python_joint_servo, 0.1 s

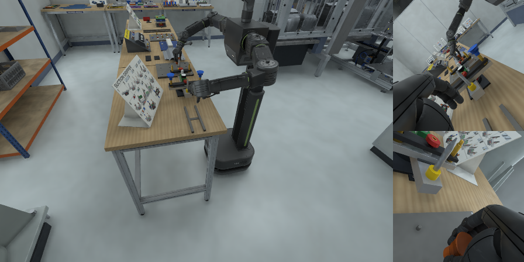R joints 76 91 -96 112 101 -38 -30, 426 -372 981, 0 0 -100, 77 64 0, 12, tips 13 26 105, 20 50 105, 6 51 106, -8 35 47, -18 35 43. L joints 82 77 -91 82 147 -81 -94, 445 354 1070, -1 -34 -94, -1 94 -34, 52, tips 13 -7 105, 20 -71 106, 6 -72 105, -9 -34 55, -18 -33 50. Torso joints 801. Base. Camera 655 1177 1595, -19 -71 -67, -97 23 2
right.servo_j([1.329, 1.594, -1.670, 1.948, 1.769, -0.655, -0.515])
right.gripper.move(0.012)
right.move_thumb(0.013, 0.026, 0.105)
right.move_index(0.020, 0.050, 0.105)
right.move_middle(0.006, 0.051, 0.106)
right.move_ring(-0.008, 0.035, 0.047)
right.move_little(-0.018, 0.035, 0.043)
left.servo_j([1.438, 1.344, -1.587, 1.435, 2.566, -1.413, -1.640])
left.gripper.move(0.052)
left.move_thumb(0.013, -0.007, 0.105)
left.move_index(0.020, -0.071, 0.106)
left.move_middle(0.006, -0.072, 0.105)
left.move_ring(-0.009, -0.034, 0.055)
left.move_little(-0.018, -0.033, 0.050)
torso.move(0.801)
base.move(0.000, 0.000, 0.000)

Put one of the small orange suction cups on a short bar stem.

right.servo_j([1.381, 1.608, -1.594, 1.986, 1.747, -0.756, -0.417])
right.gripper.move(0.000)
right.move_thumb(0.014, 0.040, 0.100)
right.move_index(0.019, 0.044, 0.103)
right.move_middle(0.005, 0.044, 0.103)
right.move_ring(-0.008, 0.034, 0.048)
right.move_little(-0.018, 0.035, 0.042)
left.move_index(0.020, -0.072, 0.106)
left.move_ring(-0.009, -0.034, 0.056)
left.move_little(-0.017, -0.033, 0.050)
